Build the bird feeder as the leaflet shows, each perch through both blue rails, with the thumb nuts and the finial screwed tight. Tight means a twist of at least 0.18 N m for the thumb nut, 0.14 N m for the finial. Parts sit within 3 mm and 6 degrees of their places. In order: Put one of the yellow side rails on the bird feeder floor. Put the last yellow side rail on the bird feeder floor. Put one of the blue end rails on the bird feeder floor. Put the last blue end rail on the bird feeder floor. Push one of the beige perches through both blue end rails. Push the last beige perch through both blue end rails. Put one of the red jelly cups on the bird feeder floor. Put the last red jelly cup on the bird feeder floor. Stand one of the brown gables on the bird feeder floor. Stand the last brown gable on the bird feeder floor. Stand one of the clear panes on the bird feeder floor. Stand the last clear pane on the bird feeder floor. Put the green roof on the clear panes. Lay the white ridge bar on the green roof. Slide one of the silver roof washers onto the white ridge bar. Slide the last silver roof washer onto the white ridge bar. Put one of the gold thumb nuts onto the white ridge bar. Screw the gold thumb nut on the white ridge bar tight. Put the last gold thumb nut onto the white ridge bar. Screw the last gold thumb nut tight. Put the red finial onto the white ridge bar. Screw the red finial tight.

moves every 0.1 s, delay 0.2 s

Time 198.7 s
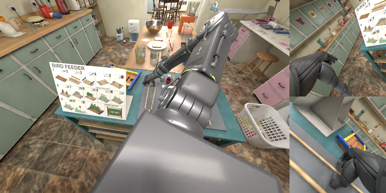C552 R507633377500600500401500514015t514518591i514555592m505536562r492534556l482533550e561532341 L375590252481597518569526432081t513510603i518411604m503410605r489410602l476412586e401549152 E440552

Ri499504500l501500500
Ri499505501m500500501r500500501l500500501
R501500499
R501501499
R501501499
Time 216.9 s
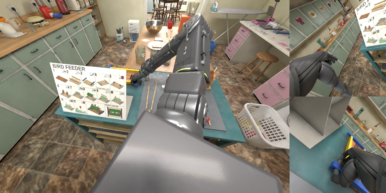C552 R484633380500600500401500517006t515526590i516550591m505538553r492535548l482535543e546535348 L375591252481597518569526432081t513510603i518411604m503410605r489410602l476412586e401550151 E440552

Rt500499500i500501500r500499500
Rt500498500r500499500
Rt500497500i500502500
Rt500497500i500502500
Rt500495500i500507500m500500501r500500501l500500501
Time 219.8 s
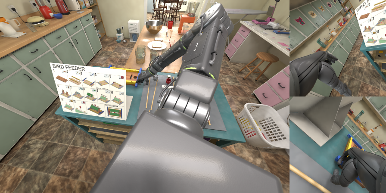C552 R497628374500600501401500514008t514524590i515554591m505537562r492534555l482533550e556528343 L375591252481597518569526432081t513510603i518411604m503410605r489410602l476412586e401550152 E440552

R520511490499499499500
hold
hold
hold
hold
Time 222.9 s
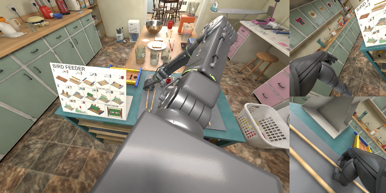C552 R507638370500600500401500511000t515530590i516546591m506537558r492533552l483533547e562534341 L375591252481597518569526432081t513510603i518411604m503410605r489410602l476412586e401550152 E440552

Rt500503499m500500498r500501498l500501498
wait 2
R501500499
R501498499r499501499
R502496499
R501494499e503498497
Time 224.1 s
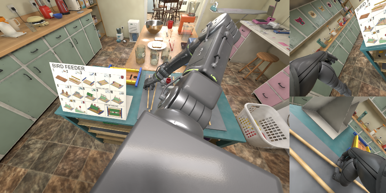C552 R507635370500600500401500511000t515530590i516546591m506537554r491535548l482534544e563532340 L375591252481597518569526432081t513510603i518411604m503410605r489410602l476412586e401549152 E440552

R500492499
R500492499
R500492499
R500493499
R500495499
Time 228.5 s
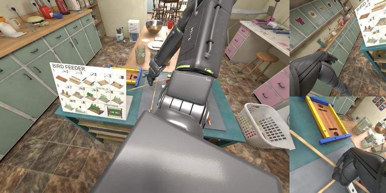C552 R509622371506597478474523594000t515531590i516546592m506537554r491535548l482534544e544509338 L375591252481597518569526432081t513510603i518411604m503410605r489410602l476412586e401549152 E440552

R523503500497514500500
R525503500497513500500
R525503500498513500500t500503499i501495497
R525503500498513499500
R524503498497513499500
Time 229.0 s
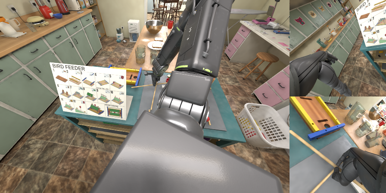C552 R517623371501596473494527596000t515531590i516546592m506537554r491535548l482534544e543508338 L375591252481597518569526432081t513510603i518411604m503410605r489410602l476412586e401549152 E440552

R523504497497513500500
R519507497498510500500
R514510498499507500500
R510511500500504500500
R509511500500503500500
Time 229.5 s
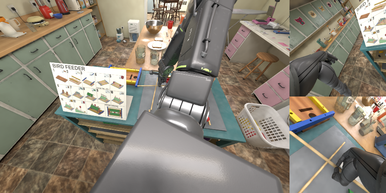C552 R526626370496595469512531594000t515530591i516546591m506537554r491535548l482534544e544508338 L375591252482597518569526432081t513510603i518411604m503410605r489410602l476412586e401549152 E440552

R508510500501503500500
R508510499501503500500
R507508498501503501500
R506506498
hold
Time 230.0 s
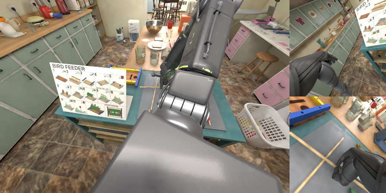C552 R530631371494595470517531594000t515530591i516546591m506537554r491535548l482534544e549513339 L375591252482597518569526432081t513510603i518411604m503410605r489410602l476412586e401549152 E440552

hold
hold
hold
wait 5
R501500499502500500500
R500500499504500500500
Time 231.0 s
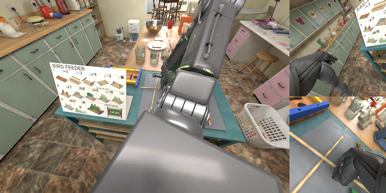C552 R531632371493595470518531594000t515530591i516546591m506537554r491535548l482534544e551515339 L375591252481597518569526432081t513510603i518411604m503410605r489410602l476412586e401549152 E440552

R500501499507499501500
R499501499509499502500
R499501500511498502500
R499501500512498502500
R498501500512498502500
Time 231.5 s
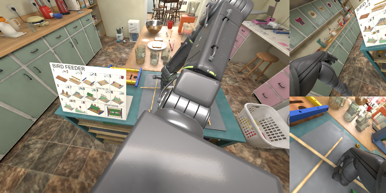C552 R531633371492597478516523596000t515530591i516546591m506537554r491535548l482534544e557517338 L375591252481597518569526432081t513510603i518411604m503410605r489410602l476412586e401549152 E440552

R498501499512499502500
R498501499512499503500
R498501499512498503500
R499503499
R500504499
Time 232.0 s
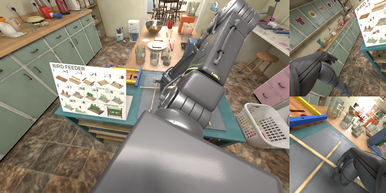C552 R530633372489599496514505599000t515530591i516546591m506537554r491535548l482534544e564523335 L375591252482597518569526432081t513510603i518411604m503410605r489410602l476412586e401549152 E440552

R501506499
R500506499
hold
hold
hold
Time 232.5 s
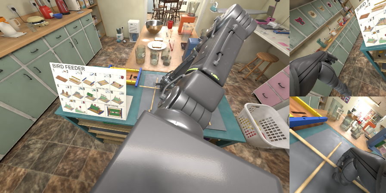C552 R529635372488599501512500599000t515530590i516545591m506537554r491535548l482534544e566527336 L375591252481597518569526432081t513510603i518411604m503410605r489410602l476412586e401549152 E440552

hold
hold
hold
hold
Rt500502499i501498499
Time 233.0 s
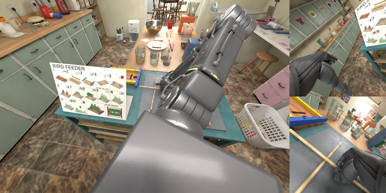C552 R529636372488599501512500599000t515530590i516545591m506537554r491535548l482534544e566527336 L375591252481597518569526432081t513510603i518411604m503410605r489410602l476412586e401549152 E440552

Rt500500499i500499500
Rt500499500i500501500
Rt500498500i499502500
Rt500497500i500503500
Rt500497500i500503500
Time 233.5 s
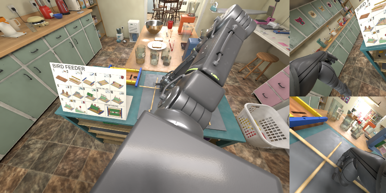C552 R529636372488599501512500599000t515529590i516546591m506537554r491535548l482534544e566527336 L375591252481597518569526432081t513510603i518411604m503410605r489410602l476412586e401549152 E440552

R501499499t500494501i499507500m500500503r500500502l500500501
Rt500497501m500500505
R499497499i499505501m500500505r500499505l501498503
R498495499m500500505l501498503
R498494499r500499504
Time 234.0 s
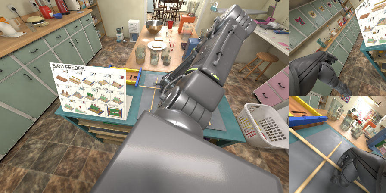C552 R529636372488599501512501599009t515524591i515554591m506537558r491535550l482534545e566527336 L375591252481597518569526432081t513510603i518411604m503410605r489410602l476412586e401549152 E440552

R498494499
R493497501497501499500r500500502l500500501
R486499502494501498500l500500501
R482502503491501497500m500500501l500500501
R481502502491501496500l500500501
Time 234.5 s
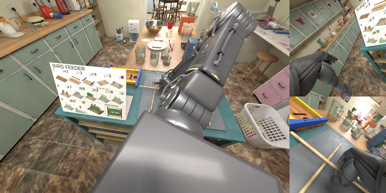C552 R527634372489599499513502599009t515524591i515555592m506537562r491534555l482532548e566526336 L375591252481597518569526432081t513510603i518411604m503410605r489410602l476412586e401549152 E440552

R481502502491501496500
R481502501491501497500
R486503500
R491503499497500500500
R495503499
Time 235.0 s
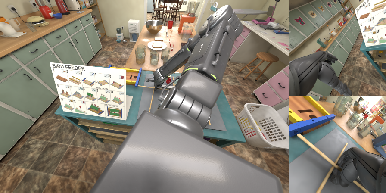C552 R519635373494599485515515598009t515524591i515555592m506537562r491534555l482532549e561528340 L375591252481597518569526432081t513510603i518411604m503410605r489410602l476412586e401549152 E440552

R496503500
R497502500500500500500
hold
hold
hold
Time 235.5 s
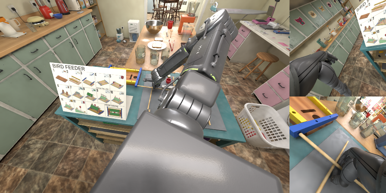C552 R517637373494599484515517597009t515524591i515554591m506537562r491534555l482532549e560531341 L375591252481597518569526432081t513510603i518411604m503410605r489410602l476412586e401549152 E440552

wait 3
R502500500t500505500i501496501
R503500501
Ri501496501
Ri500495500
Ri500495500
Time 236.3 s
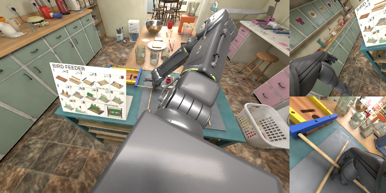C552 R517637374494599484515517597003t515528591i516551592m506537563r491534555l482532549e560530341 L375591252481597518569526432081t513510603i518411604m503410605r489410602l476412586e401549152 E440552

Rt500502499i500495500
Rt500503500i501495500
Rt500501499i500499499
Rt500504498i500497498m500500498r500500498l500501499
Rm500500497l501500498
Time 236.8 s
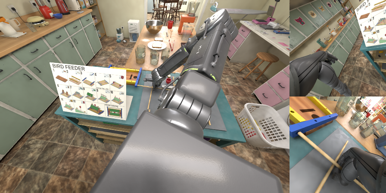C552 R517637374494598484515517597000t515530591i516545592m506537562r491534555l482532549e560530341 L375591252481597518569526432081t513510603i518411604m503410605r489410602l476412586e401549152 E440552

Rt500504498i501496498r500500497
Rm500500497l501500498
Rt500503499r500500498l500500498
Rt500503499i500497499m500500497r500500498
Rt500503499r500500498l500500498
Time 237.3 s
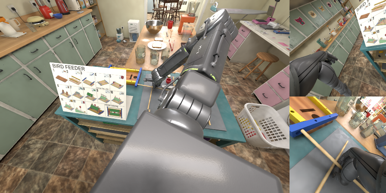C552 R517637374494598484515517597000t515532590i516542590m506537558r491534553l483533547e560530341 L375591252481597518569526432081t513510603i518411604m503410605r489410602l476412586e401549152 E440552

Rt500503499m500500498r500500498
R501499499t500504499i500497499m500500498r500501498l500501499
hold
Rl500501499
R501499498r500501499l500501499
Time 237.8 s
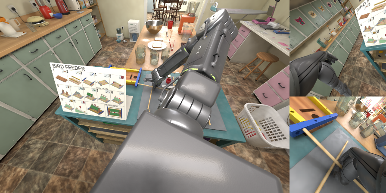C552 R517637374494598484515517597000t515533590i516542591m506537555r492534550l482533545e560530341 L375591252481597518569526432081t513510603i518411604m503410605r489410602l476412586e401549152 E440552

Rt501504498
Rr500501499
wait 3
R500499498
R500499497
R500499496
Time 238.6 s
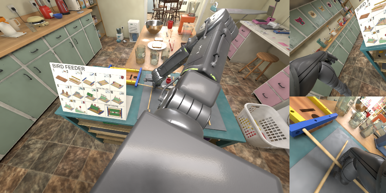C552 R518637373494598484515517597000t515534590i516542591m506537554r492536548l482534544e560530341 L375591252481597518569526432081t513510603i518411604m503410605r489410602l476412586e401549152 E440552

R501499496i501497498
Rt500501499i500500499m500500502r500499501l500500501
Rt500496500i499507500m500498503r500498503l500500503
Rt500492501i498512500m499500507r500499506l500499506
Rt500492501r500499505
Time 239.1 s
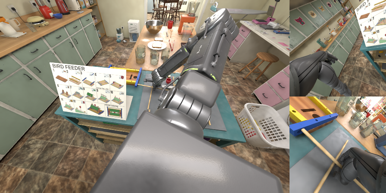C552 R517637372494598484515517597000t515534590i516542591m506537555r492535549l482534544e560530341 L375591252481597518569526432081t513510603i518411604m503410605r489410602l476412586e401549152 E440552

Ri499508500
Rm500500503r500500502
Ri500501501m500500501
hold
hold
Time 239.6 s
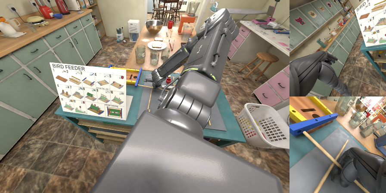C552 R518637372494598484515517597007t515526591i515555591m505536562r492534555l482533550e560530341 L375591252481597518569526432081t513510603i518411604m503410605r489410602l476412586e401549152 E440552

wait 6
Ri499499501
R500498499
R501496499
Ri500499500
hold
Ri500500499
hold
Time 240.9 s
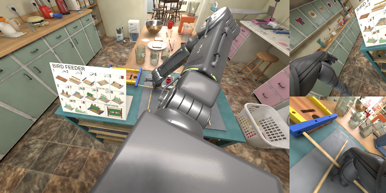C552 R518636372494598484515517597007t515525591i514554593m505537562r492534555l482533550e560529341 L375591252481597518569526432081t513510603i518411604m503410605r489410602l476412586e401549152 E440552

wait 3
R500498499
Rt500502500i500497500
Rt500504500i501495500
Ri501495500
Ri501495500
Rt500502500i500495500
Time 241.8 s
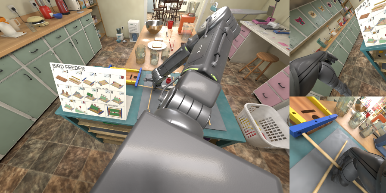C552 R518635373494598484515517597004t515528591i515551592m505537562r492534555l482533550e560529340 L375591252481597518569526432081t513510603i518411604m503410605r489410602l476412586e401549152 E440552

Rt500502500i500495500
Rt500499499i500499499
Rt500501498i500497498r500500499
Rt500504497i501496497m500500497r500500497l501500498
hold
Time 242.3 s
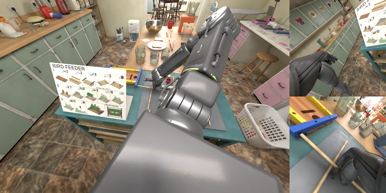C552 R518635373494598484515517597000t515529591i515547592m505537562r492534555l482533550e560529340 L375591252481597518569526432081t513510603i518411604m503410605r489410602l476412586e401549152 E440552

Ri501496498
Rm500500497r500500498l500500498
Rt501504499r500500498
Rm500500497r500500498l500500498
Rm500500497r500500498l500500498
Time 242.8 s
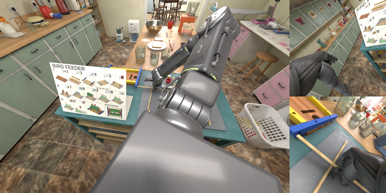C552 R518635373494598484515517597000t514530590i516546591m505537558r492534552l482533547e560529340 L375591252481597518569526432081t513510603i518411604m503410605r489410602l476412586e401549152 E440552

hold
hold
Rm500501499r500501499l500501499
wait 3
Rr500501499
hold
hold
R501500498
hold
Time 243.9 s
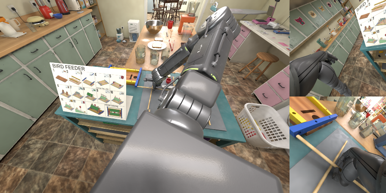C552 R518635373494598484515517597000t515530590i516546591m505538554r492536548l482534544e560529340 L375591252481597518569526432081t513510603i518411604m503410605r489410602l476412586e401549152 E440552

hold
R501500499
R502498500
R502497501
R502497502
R501498503
